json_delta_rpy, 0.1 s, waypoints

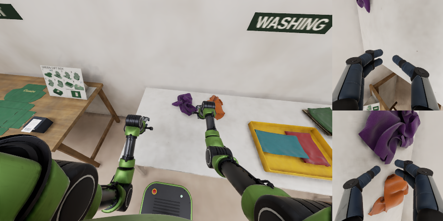R 756 -181 63, 73 13 -67, 67 11 74, 31, tips 0 -25 146, 12 23 146, -12 24 146. L 540 220 126, 74 -8 -66, -66 7 -75, 21, tips 0 19 146, 12 -19 147, -12 -18 147. Base. Head 8 52. Camera 108 11 861, 61 9 -79, 14 -99 0

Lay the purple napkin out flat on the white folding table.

{"right": {"position": {"x": 7.5, "y": 3.5, "z": 7.9}, "rotation": {"roll": -0.4, "pitch": -0.6, "yaw": 0.5}, "grip": 0.24, "thumb": {"thumb_x": 0.0, "thumb_y": 0.9, "thumb_z": 0.3}, "index": {"index_x": 0.0, "index_y": 0.7, "index_z": -0.2}, "middle": {"middle_x": 0.0, "middle_y": -0.1, "middle_z": 0.0}}, "left": {"position": {"x": -0.6, "y": -0.1, "z": 0.4}, "rotation": {"roll": 0.0, "pitch": 0.4, "yaw": 0.0}, "thumb": {"thumb_x": 0.0, "thumb_y": 0.2, "thumb_z": 0.4}, "index": {"index_x": 0.0, "index_y": 0.2, "index_z": -0.8}, "middle": {"middle_x": 0.0, "middle_y": -0.1, "middle_z": 0.5}}, "base": {"forward": -0.8, "left": -0.3, "turn_left": 0.0}, "head": {"pan": 0.3, "tilt": -0.1}}
